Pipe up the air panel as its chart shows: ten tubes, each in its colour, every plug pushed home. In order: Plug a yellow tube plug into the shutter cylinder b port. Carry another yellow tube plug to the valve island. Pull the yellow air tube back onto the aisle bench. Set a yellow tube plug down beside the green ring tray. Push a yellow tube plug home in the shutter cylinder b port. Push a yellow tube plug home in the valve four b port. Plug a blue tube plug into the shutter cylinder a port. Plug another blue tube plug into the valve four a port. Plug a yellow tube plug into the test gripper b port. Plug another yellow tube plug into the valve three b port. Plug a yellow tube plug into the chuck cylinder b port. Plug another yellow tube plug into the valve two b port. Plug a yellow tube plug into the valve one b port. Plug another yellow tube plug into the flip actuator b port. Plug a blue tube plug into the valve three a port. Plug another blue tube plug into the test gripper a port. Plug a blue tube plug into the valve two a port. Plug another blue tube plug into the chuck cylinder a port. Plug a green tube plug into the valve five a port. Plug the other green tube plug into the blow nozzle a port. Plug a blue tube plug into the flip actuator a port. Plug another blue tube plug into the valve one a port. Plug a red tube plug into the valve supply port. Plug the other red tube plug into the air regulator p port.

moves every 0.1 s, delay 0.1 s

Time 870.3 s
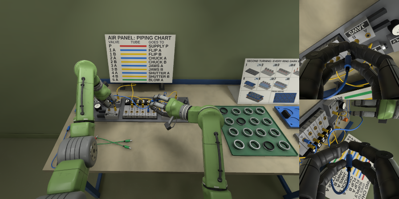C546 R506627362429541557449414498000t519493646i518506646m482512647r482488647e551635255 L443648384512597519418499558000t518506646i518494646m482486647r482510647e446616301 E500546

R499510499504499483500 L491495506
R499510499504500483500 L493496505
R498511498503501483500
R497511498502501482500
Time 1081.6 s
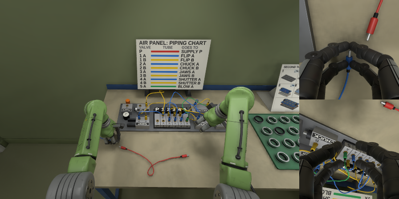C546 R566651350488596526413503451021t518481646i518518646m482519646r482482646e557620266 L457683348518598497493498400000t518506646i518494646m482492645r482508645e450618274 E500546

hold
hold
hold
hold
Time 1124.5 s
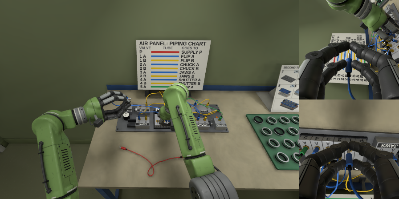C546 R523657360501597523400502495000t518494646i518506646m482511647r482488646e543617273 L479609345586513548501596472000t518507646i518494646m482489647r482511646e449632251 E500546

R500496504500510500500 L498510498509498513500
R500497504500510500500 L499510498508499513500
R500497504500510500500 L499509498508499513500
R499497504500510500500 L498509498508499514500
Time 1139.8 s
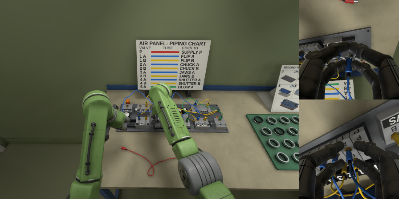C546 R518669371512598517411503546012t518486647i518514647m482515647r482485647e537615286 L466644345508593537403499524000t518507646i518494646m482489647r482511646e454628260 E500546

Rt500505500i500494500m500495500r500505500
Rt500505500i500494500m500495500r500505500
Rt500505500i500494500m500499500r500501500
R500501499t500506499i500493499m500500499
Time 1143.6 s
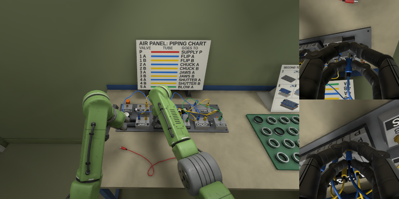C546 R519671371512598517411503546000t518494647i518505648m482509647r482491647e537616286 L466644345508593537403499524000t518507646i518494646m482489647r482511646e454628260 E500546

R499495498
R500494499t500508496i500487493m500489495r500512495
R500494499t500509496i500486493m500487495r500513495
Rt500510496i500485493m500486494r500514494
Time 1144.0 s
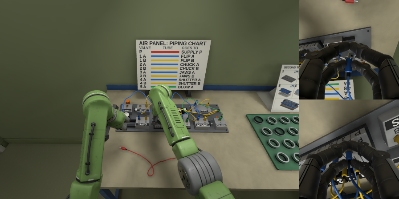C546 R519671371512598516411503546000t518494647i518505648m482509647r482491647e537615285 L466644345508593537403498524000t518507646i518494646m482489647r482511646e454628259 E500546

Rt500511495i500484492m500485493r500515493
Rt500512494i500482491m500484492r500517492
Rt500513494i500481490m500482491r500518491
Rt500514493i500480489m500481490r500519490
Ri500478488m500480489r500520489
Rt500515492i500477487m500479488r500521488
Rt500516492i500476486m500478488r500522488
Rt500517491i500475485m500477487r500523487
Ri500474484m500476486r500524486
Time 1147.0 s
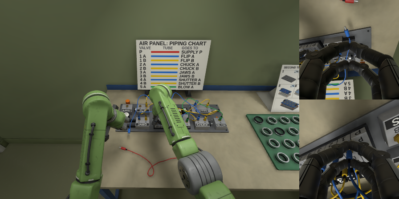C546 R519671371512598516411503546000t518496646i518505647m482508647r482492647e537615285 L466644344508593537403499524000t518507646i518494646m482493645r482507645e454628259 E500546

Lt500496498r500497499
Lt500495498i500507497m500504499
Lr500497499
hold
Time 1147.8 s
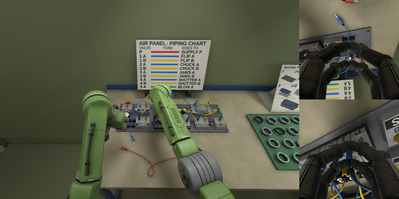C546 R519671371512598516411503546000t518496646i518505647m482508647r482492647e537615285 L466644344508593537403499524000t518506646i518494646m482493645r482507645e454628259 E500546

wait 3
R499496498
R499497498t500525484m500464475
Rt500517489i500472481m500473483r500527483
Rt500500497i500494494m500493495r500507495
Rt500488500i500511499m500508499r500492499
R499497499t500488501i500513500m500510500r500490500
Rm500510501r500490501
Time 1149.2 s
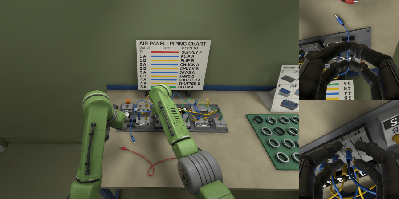C546 R519670371512598516411503546019t518482647i518517646m482518647r482482647e537615286 L466644345508593537403499524000t518506646i518494646m482493645r482507645e455628260 E500546

Rm500499500
hold
hold
R499496496e500504498 L502501499499499500500t500497499i500505498m500502499r500498499
R497493492 L504504500497497501500t500502499i500499499m500497500r500503500
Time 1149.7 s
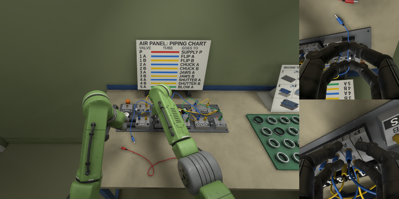C546 R519670371512598516411503546019t518482646i518518646m482517647r482483647e537615286 L466644345508593537403499524000t518506646i518494646m482493645r482507645e455628260 E500546

R495490488 L506507501496495501500t500509500i500492500m500492501r500508501
R494487487501499500500 L507508501495494501500t500510500i500489500m500490501r500510501
R493486485 L508510500494494501500
R492485484501499499500 L508510501493494501500
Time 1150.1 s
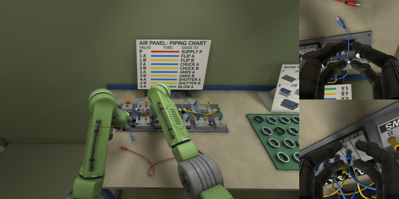C546 R517666368512598517411502546019t518482646i518518646m482517647r482483647e537615283 L468646345504595532402499518010t518514646i518488646m482487646r482513646e456627262 E500546

R492484484501498499500 L508511501493493501500
R494485484502498499500 L508512502493493501500
R498486483502497499500 L508512501493493501500
R503488482501496499500 L508511501493493500500
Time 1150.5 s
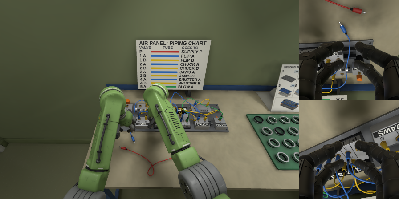C546 R514660361512597520410502543019t518482646i518518646m482517647r482483647e536614277 L471651346500598522400498508018t518517646i518483646m482483647r482517646e458624266 E500546

R508490482501494499500e507505485 L507511501493493500500
R512491483501494499500e508510485 L506511501492493500500
R516492485501494499500 L506511502492493500500
R518494487500494500500 L505511502493494500500
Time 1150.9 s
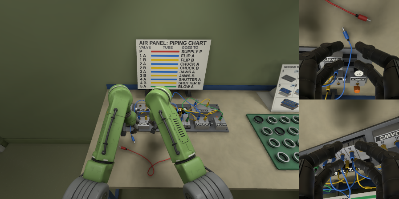C546 R516655355512596524407502537019t518482646i518518646m482517647r482483647e539616270 L474655346498599511400498498018t518517646i518483646m482483647r482517646e459621271 E500546

R519495488500494500500 L505512501493494500500
R520495489501494499500 L504511501493494499500
R521496491501494499500 L503511501492493499500
R521497492500495500500 L502511501492493499500
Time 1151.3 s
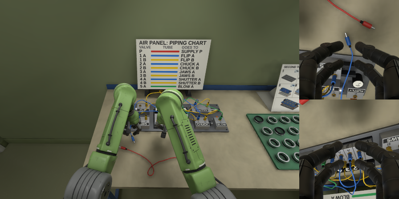C546 R524653350510596526404502528019t518482646i518518646m482517647r482483647e543618263 L476660347498600499401498489018t518517646i518483646m482483647r482517646e461618277 E500546

R521498493500495500500 L501512501492494498500
R521497494500495499500 L501511501493494498500
R521497495500495499500 L501511501493494498500
R522497495500495500500 L501511501493494498500
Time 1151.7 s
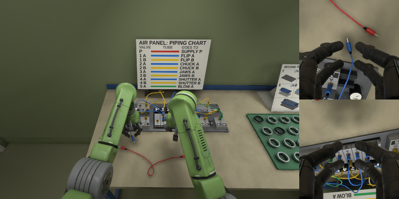C546 R533652347508596527402502520019t518482646i518518646m482517647r482483647e547620259 L477665347500599487402498480018t518517646i518483646m482483647r482517646e461615283 E500546

R522499495500495500500 L500511501492494498500
R523499495500495500500 L500510501492494498500
R522499495500495499500 L500511501492494498500
R522499496500495499500 L499511500493494497500
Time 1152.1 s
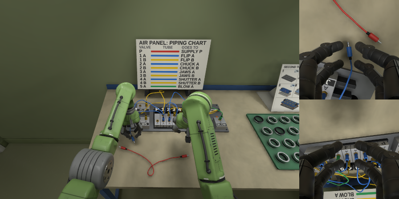C546 R542651345505596528401502513019t518482646i518518646m482517647r482483647e549620256 L478669348505597476404498472018t518517646i518483646m482483647r482517646e461613289 E500546

R522499497500495500500 L499510500493495497500
R522499497500496500500 L500510500493495497500
R521498497501496500500 L500509501494495497500
R519499498500496499500 L499508500495496498500
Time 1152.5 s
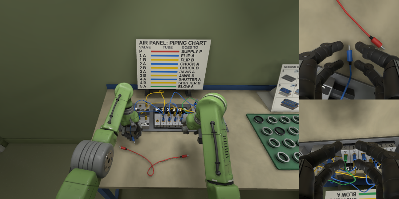C546 R551651344504596528400502506019t518482646i518518646m482517647r482483647e551621255 L478674348511593466406498465018t518517646i518483646m482483647r482517646e460611295 E500546

R515499498500497499500 L499506499496497498500
R511499498500498500500 L499504499496497498500
L499502499
R501499499
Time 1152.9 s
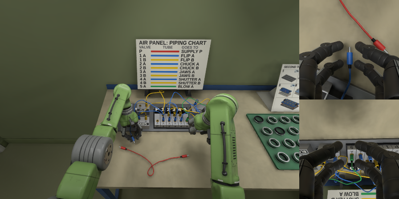C546 R558651344502596529400502501019t518482646i518518646m482517647r482483647e552621254 L478677348515590459408498460018t518517646i518483646m482483647r482517646e459610299 E500546

hold
hold
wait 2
R500500499 L500503499
L499507498500499500500
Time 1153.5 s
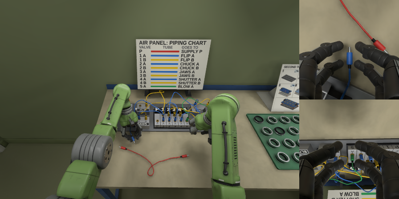C546 R558651344502596529400502501019t518482646i518518646m482517647r482483647e552621255 L478677348516590459409498460018t518517646i518483646m482483647r482517646e459610300 E500546

L499509498
L499508498
L500508499
L500508499
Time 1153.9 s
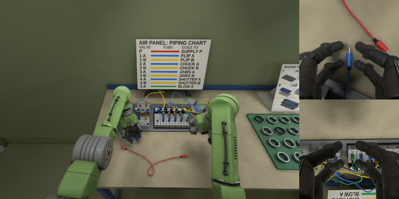C546 R558651344502596528400502501019t518482646i518518646m482517647r482483647e552621255 L478680348516590459409498459018t518517646i518483646m482483647r482517646e459612300 E500546

hold
L499502498
hold
Lr500500501
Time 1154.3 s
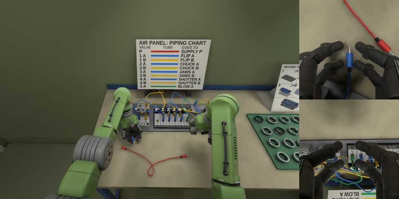C546 R558651344502596529400502501019t518482646i518518646m482517647r482483647e552621255 L478682348516590460409498459018t518517646i518483646m482483646r482517646e459613300 E500546

hold
Lm500499501
L499502497t500497500i500502500m500501501r500499501
Lt500495500i500504500m500504500r500496500
Li500504500m500505500r500495500
Lt500495500i500504500m500505500r500495500
Lt500495500i500504500m500505500r500496500
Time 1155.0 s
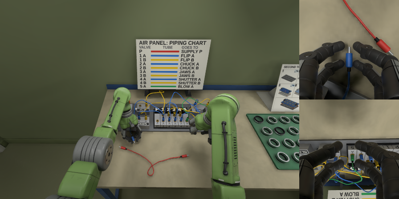C546 R558651344502596529400502501019t518482646i518518646m482517647r482483647e552621255 L478682348516590460409498459011t518513646i518486646m482485646r482514646e459613300 E500546

Lt500495500i500504500m500499500r500501500
Lt500495500i500505500m500499500r500501500
Lt500496500i500505500
Li500505500
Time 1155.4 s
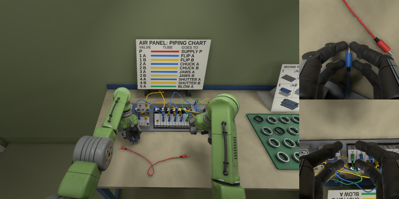C546 R558651344502596529400502501019t518482646i518518646m482517647r482483647e552621255 L478682348516590460409498459000t518507647i518490646m482486646r482513646e459613300 E500546

Lt500499499i500502499m500502500r500499500
Lt500496498i500506497m500506498r500494498
hold
Lt500495498i500506497m500507498r500493498
Lm500506498r500494498
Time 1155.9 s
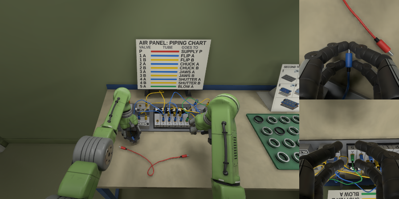C546 R558651344502596529400502501019t518482646i518518646m482517647r482483647e552621255 L478682348516590460409498459000t518505646i518493646m482487646r482513646e459613300 E500546

hold
hold
L500501498499497500500
L500500499497495499500
L500500500496492498500
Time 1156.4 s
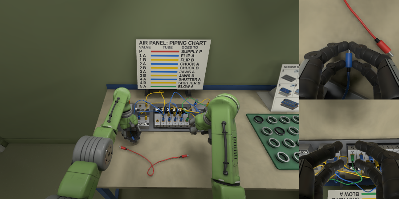C546 R558651344502596529400502501019t518482646i518518646m482517647r482483647e552621255 L478682348517590460410498456000t518505646i518492646m482487646r482512646e459613300 E500546

Re500499501 L499499500495489497500e494499508
L499499500494488496500
L499499500494488496500
L499499500494487496500
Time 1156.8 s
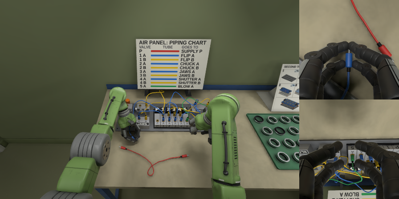C546 R558650344502596528400502501019t518482646i518518646m482517647r482483647e552621255 L479681348528585456417498444000t518505646i518492646m482487646r482512646e457612302 E500546

L498499500495487495500
L498499499495488495500
L498499499495488495500
L499499500495488494500
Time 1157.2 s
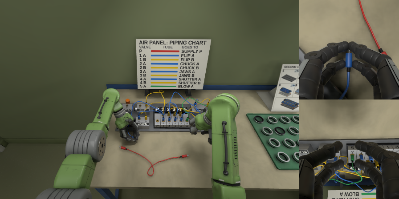C546 R558650344502596528400502501019t518482646i518518646m482517647r482483647e552621255 L479681349541580456429498430000t518505646i518492646m482487646r482512646e453610304 E500546

L498499500495488494500
L498499499495489494500
L498500498495489493500
L499500499495489492500
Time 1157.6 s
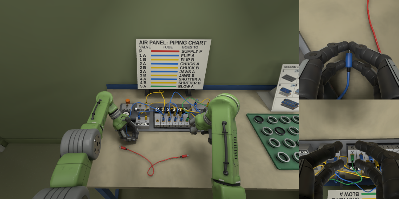C546 R558650344502596528400502501019t518482646i518518646m482517647r482483647e552621254 L479680349555572458441498419000t518505646i518492646m482487646r482512646e449610304 E500546

L499500499495489492500
L498500499496489492500
L498500499496489492500
L497500498496490492500
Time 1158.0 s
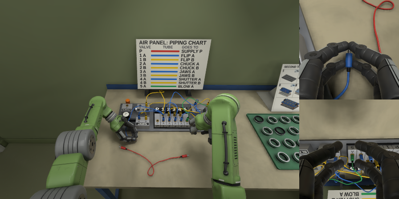C546 R558650344502596528400502501019t518482646i518518646m482517647r482483647e552621255 L479680350569562463455498411000t518505646i518492646m482487646r482512646e445611304 E500546

L497500498496490491500
L497500498497490490500
L497500499497490490500
L497500499497491490500
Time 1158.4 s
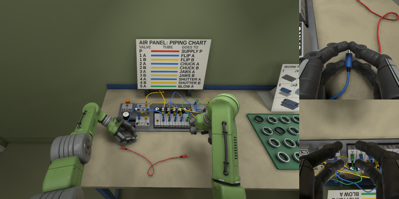C546 R558650344502596528400502501019t518482646i518518646m482517647r482483647e552621255 L478679350581551471468498405000t518505646i518492646m482487646r482512646e441614302 E500546

L497500499497491490500
L497500498498491490500
L497501497499492491500
L498500498499494493500
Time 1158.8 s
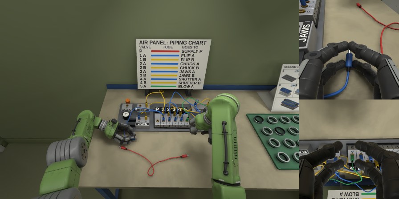C546 R558650344502596528400502501019t518482646i518518646m482517647r482483647e552621255 L477679350591537481480498402000t518505646i518492646m482487646r482512646e438617300 E500546

L499499499499496495500
L499499499500498497500
hold
hold
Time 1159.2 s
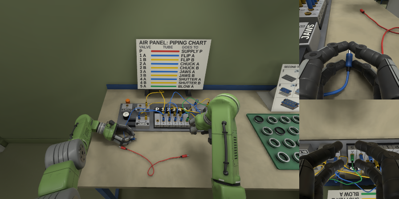C546 R558650344502596528400502501019t518482646i518518646m482517647r482483647e552621255 L477679351594531485485498401000t518505646i518492646m482487646r482512646e436619299 E500546

hold
L500500499499500497500
Re500499501 L500500499499500494500e496506507
L499495499499501495500
L499489500500501497500
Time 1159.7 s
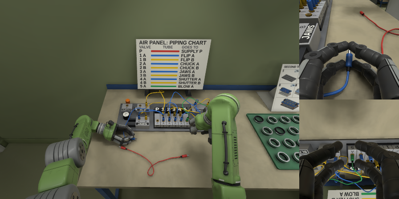C546 R558650344502596529400502501019t518482646i518518646m482517647r482483647e552620255 L476679351595527485485498401000t518505646i518492646m482487646r482512646e435620301 E500546

L499480501501502502500e503498494
L500475499501503506500e507501486
L501471500503502507500
Re500504503 L502472500505501507500e508501482
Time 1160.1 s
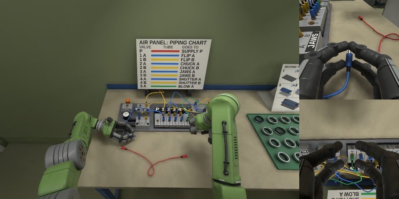C546 R558651344502596528400502501019t518482646i518518646m482517647r482483647e552620254 L476673351594529482482499402000t518505646i518492646m482487646r482512646e436620297 E500546

L501472501509500506500
L501473501512501505500
L501475501514501503500
L501479501515502503500
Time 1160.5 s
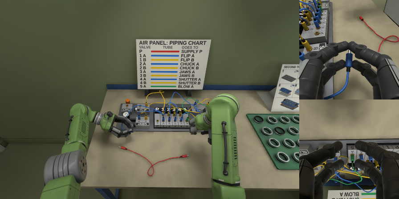C546 R558651344502596528400502501019t518482646i518518646m482517647r482483647e552621255 L476662352590540486481509402000t518505646i518492646m482487646r482512646e439620289 E500546

L501481501515502503500
L501482501515502503500
L501483500515503503500
L502484501515503503500
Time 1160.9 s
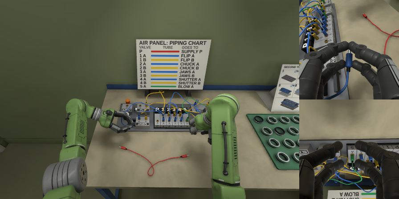C546 R558651344502596528400502501019t518482646i518518646m482517647r482483647e552621255 L477655352588547494478529407000t518505646i518492646m482487646r482512646e441621283 E500546

L502485502515503504500
L502486502514503505500
L502486502514504506500
L501487502514504506500
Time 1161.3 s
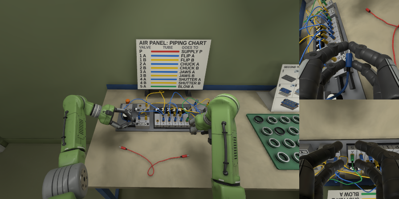C546 R558651344502596528400502501019t518482646i518518646m482517647r482483647e552621255 L477649353585553501472546416000t518505646i518492646m482487646r482512646e443621280 E500546

L501487503514504506500
L501487503513504507500
L501487504513505507500
L501487504513505507500
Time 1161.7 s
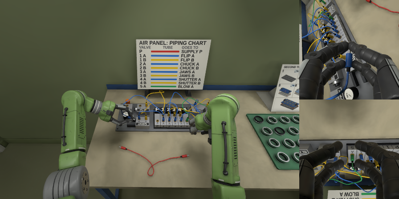C546 R558651344502596528400502501019t518482646i518518646m482517647r482483647e552621255 L477645355580560507462559428000t518505646i518492646m482487646r482512646e444622278 E500546

L501487505512506507500
L502487505512506508500
L502488505512506508500
L501489505512506508500
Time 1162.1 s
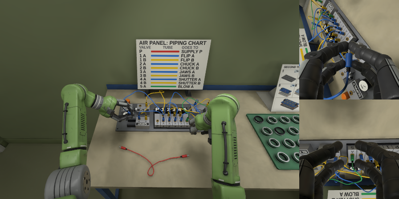C546 R558651344502596528400502501019t518482646i518518646m482517647r482483647e552621255 L477641357574566512450566443000t518505646i518492646m482487646r482512646e445621279 E500546

L501490505512506508500
L502491505511507508500
L502492506511507509500
L502492506511507509500
